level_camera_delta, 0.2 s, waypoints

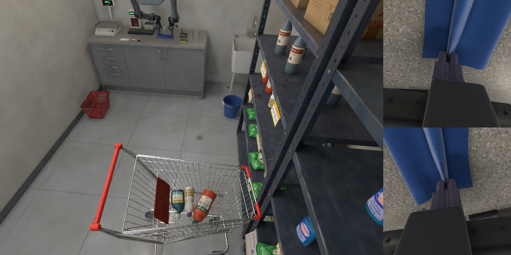R -277 1141 3243, 0 100 0, 23 0 97, 4. L -470 1140 3293, 0 100 0, -24 0 -97, 4. Base. Camera 2093, 1 68 74, 100 -1 0

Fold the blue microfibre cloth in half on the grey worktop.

R501517503500501501496 L501517503500500500496 B500500500
